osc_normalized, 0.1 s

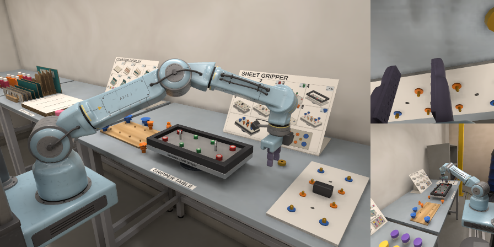R 549 -482 924, 1 1 -100, 100 0 1, 38. Base. Camera -241 -801 1370, 69 62 -37, 66 -75 -4

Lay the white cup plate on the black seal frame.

[0.001, -0.002, -0.006, 0.000, 0.000, 0.000, -0.05, 0.000, 0.000, 0.000]
